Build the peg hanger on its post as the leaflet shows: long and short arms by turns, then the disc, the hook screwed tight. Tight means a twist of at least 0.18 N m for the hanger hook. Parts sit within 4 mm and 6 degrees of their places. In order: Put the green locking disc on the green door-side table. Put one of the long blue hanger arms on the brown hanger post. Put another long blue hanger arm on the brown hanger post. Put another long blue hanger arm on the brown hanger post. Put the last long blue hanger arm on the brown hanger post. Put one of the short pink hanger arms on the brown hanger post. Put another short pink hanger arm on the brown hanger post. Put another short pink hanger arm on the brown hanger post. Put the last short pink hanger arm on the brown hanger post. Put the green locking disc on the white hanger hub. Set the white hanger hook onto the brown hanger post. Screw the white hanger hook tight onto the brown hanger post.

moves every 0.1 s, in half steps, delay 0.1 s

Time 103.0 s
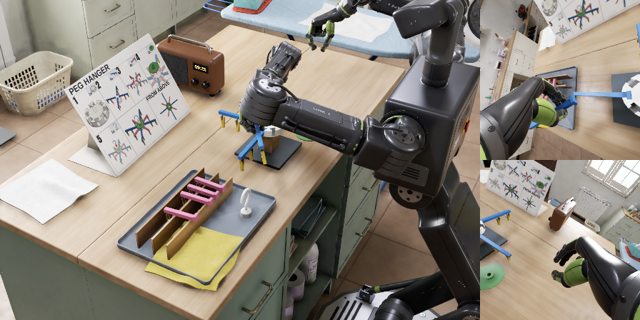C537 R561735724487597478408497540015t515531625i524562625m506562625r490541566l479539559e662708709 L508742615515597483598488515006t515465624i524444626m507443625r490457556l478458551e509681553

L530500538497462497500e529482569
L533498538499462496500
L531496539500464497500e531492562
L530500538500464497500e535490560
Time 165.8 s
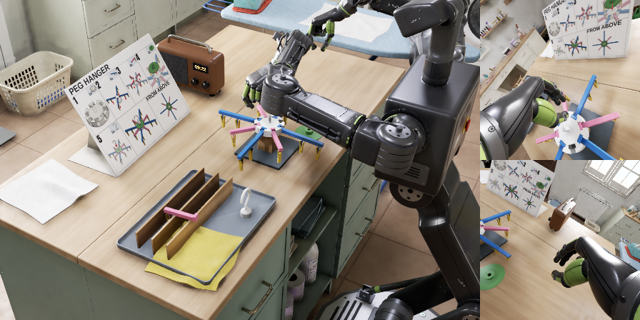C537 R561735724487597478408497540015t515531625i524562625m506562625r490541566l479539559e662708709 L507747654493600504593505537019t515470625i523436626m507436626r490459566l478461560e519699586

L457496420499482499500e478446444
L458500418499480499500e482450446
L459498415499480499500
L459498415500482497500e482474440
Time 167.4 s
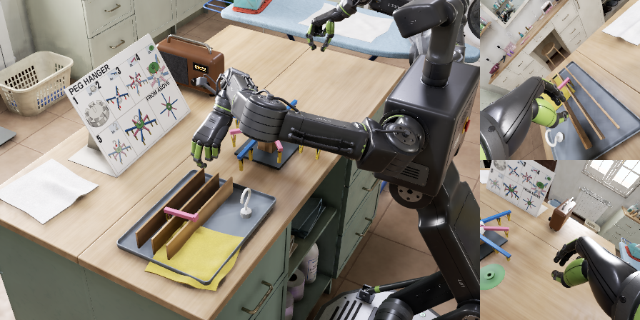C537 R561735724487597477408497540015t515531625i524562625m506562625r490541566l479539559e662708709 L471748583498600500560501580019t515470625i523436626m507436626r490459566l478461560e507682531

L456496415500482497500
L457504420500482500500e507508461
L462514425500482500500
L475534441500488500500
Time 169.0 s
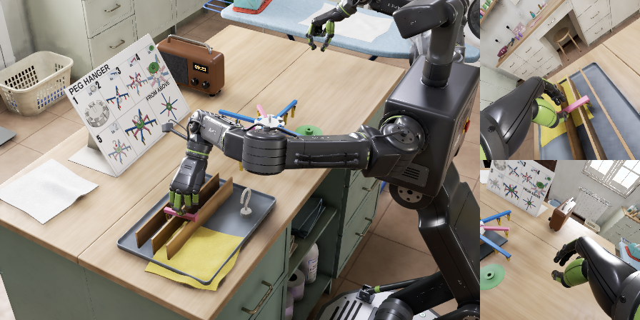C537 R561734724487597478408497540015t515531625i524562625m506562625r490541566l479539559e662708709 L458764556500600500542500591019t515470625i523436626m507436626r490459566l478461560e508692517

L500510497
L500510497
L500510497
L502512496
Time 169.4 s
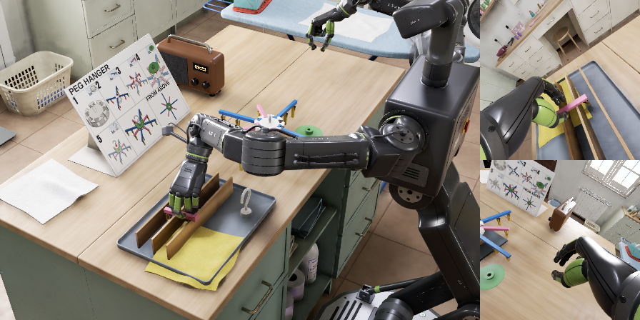C537 R561735724487597478408497540015t515531625i524562625m506562625r490541566l479539559e662708709 L458767556500600500542500591019t515470625i523436626m507436626r490459566l478461560e507694517

L503512497
L503510497499500499500
L501510499
L499510499
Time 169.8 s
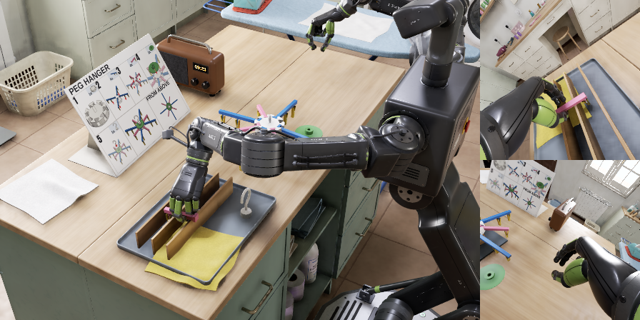C537 R561734724487597478408497540015t515531625i524562625m506562625r490541566l479539559e662708709 L458769556500600500542500591019t515470625i523436626m507436626r490459566l478461560e507695517

L499508499
L501506499
hold
L503500497
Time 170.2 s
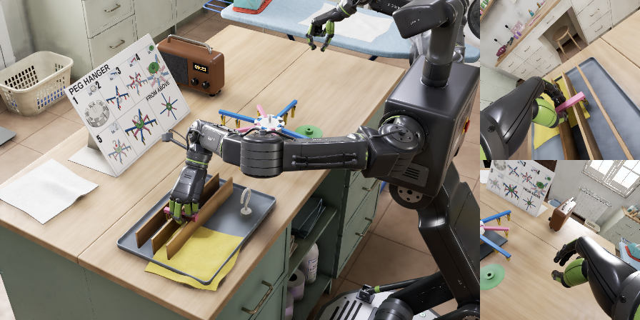C537 R561735724487597478408497540015t515531625i524562625m506562625r490541566l479539559e662708709 L458771556500600500542500591019t515470625i523436626m507436626r490459566l478461560e507696518

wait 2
Lt500495500i500504500m500504500
Lt500493500i500506500m500506500
Li500506500m500506500
Lt500494500i500506500m500506500
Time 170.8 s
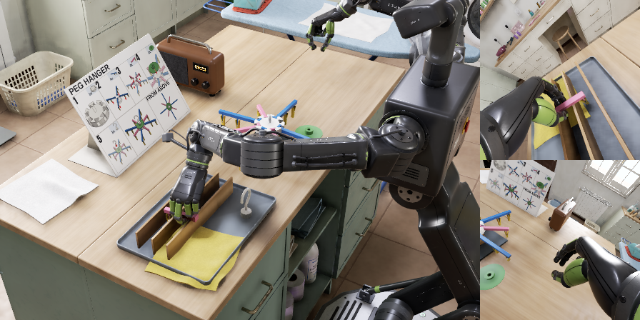C537 R561735724487597478408497540015t515531625i524562625m506562625r490541566l479539559e662708709 L458771556500600500542500591012t515467625i523439626m507439626r490459566l478461560e507696518

Lt500495498i500503499m500502499
Lt501484494i499507497m499507496r500500498l501500498
L501500499t503474489i498511495m499511494r500500497
Lt504471487i497514494m499514493l501500497
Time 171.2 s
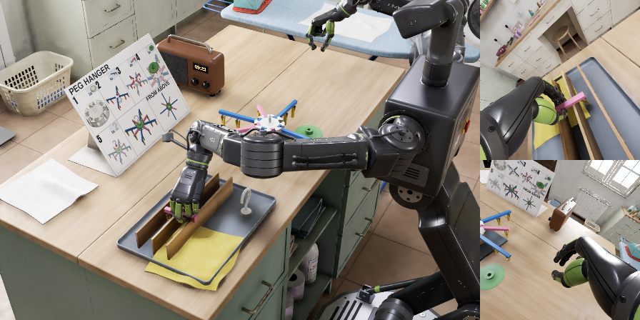C537 R561735724487597478408497540015t515531625i524562625m506562625r490541566l479539559e662708709 L458771556500600500542500591008t515465625i524442626m507442626r490459565l479461560e507696518

Lr500500497l501500497
Lr500500497
Ll500500498
Lr500500497l500500498
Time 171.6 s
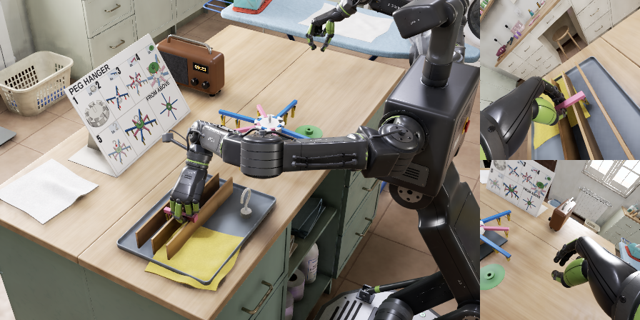C537 R561735724487597478408497540015t515531625i524562625m506562625r490541566l479539559e662708709 L458771556500600500542500591006t515463624i523442625m508442625r490459561l480461556e506696518

hold
Lr500499497l500499498
L501492499
L501484499
L501472499m498514493r499499498l500499498
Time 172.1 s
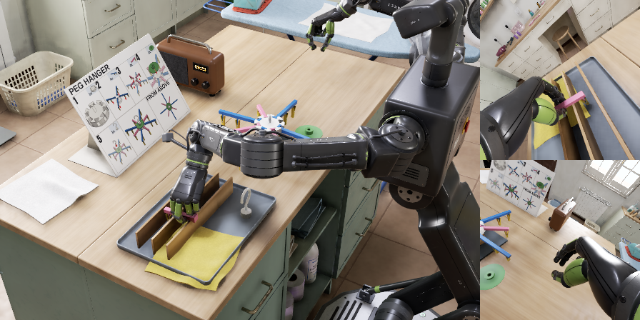C537 R561735724487597478408497540015t515531625i524562625m506562625r490541566l479539559e662708709 L458771556500600500542500591006t515463624i523442625m508442625r490459558l479460553e507696518

L501460499
L500442500
L499430499
L499424499e509466497
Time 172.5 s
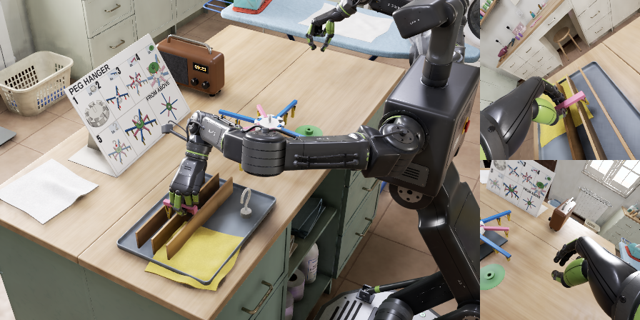C537 R561735724487597478408497540015t515531625i524562625m506562625r490541566l479539559e662708709 L458763556500600500542500591006t515463624i523442625m508442625r490458556l478459551e508693517

L500422500
L505422506499504501500
L512428513500508503500
L525448529500518503500
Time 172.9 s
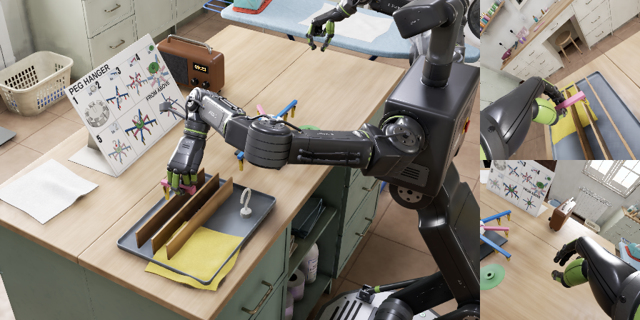C537 R561734724487597478408497540015t515531625i524562625m506562625r490541566l479539559e662708709 L458748556500600500542500591006t515463624i523442625m508442625r490458556l478459551e509686516

L537472542500530503500e506480503
L542488551501536504500
L544492552501538504500
L545496551501536504500
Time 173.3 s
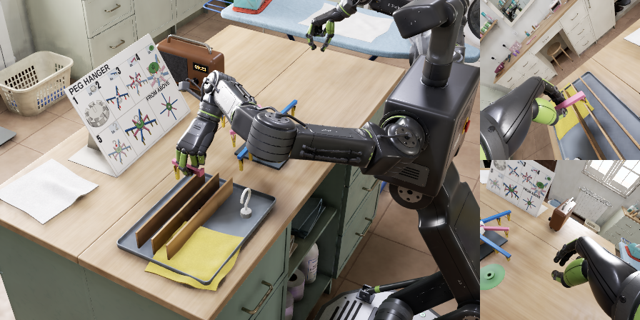C537 R561734724487597478408497540015t515531625i524562625m506562625r490541566l479539559e662708709 L464739564497600500557502582006t515463624i523442625m508442625r490458556l478459551e511682515

L545500551501536504500
L544500549501536504500e500490508
L541500546501536504500
L541500546504536504500
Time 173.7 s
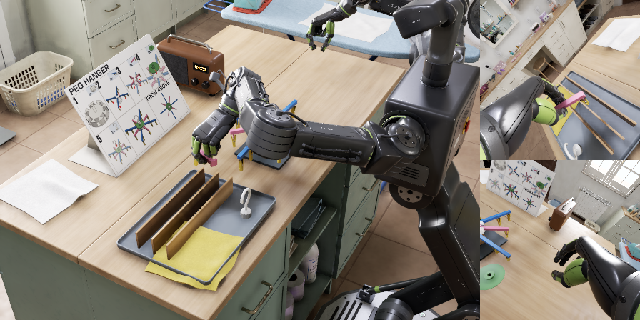C537 R561735724487597478408497540015t515531625i524562625m506562625r490541566l479539559e662708709 L473739576494600501577504563006t515463624i523442625m508442625r490458556l478459551e511680517

L541500549504538504500
L541498549503536503500e501492513
L541498549503536503500
L540500551504536502500
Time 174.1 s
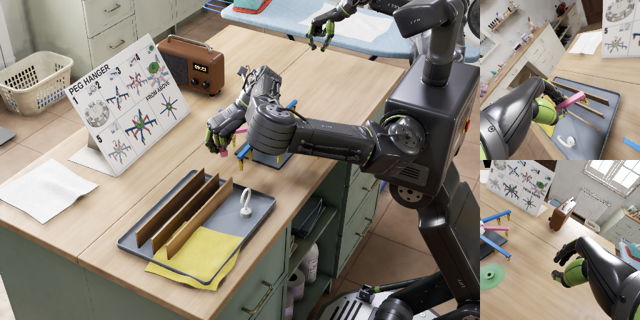C537 R561735724487597478408497540015t515531625i524562625m506562625r490541566l479539559e662708709 L483739588491599506593506537006t515463624i523442625m508442625r490458556l478459551e511679519

L540500551506538503500
L540500548506538503500e497494514
L541498549504536502500
L541498549504536502500
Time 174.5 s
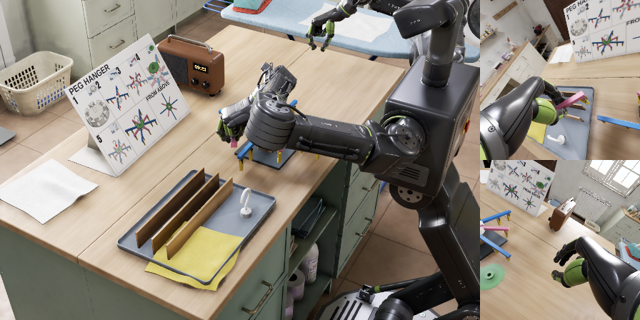C537 R561735724487597477408497540015t515531625i524562625m506562625r490541566l479539559e662708709 L491739600491599511599508509006t515463624i523442625m508442625r490458556l478459551e510678522

L543502548506536503500
L541498546506536503500
L540496548506536500500e498500516
L540494548506538500500
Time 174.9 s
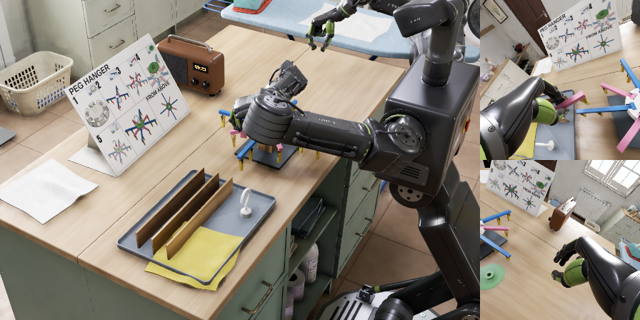C537 R561735724487597477408497540015t515531625i524562625m506562625r490541566l479539559e662707709 L500739612493599516598510483006t515463624i523442625m508442625r490458556l478459551e509679526

L541494549506538500500
L540496548506536500500t504473488m498515492r500499500l500499500
L537496548506536500500e497502520
L537496548506536500500
